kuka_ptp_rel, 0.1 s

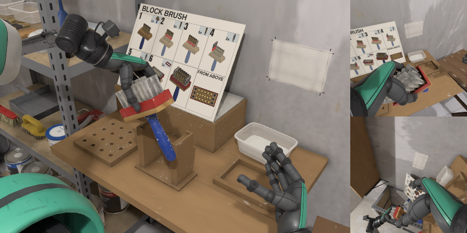R joints 1 33 19 103 142 -55 18, 472 -288 261, 1 89 46, 100 -1 1, 96, tips 15 -12 123, 21 106 124, 4 106 125, -13 107 122, -27 103 103. L joints 95 46 -67 119 69 -75 84, 488 15 289, -2 -48 -88, -100 0 2, 55, tips 16 -12 124, 20 -82 125, 4 -82 125, -13 -82 122, -27 -78 109. Torso joints 230. Base. Camera -31 -494 692, 66 54 -53, 63 -78 -1

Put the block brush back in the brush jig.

L: PTP_REL {A1 1.24, A2 -1.61, A3 -1.33, A4 -1.08, A5 -0.75, A6 -2.83, A7 -1.25}
L: GRIP(39.5)
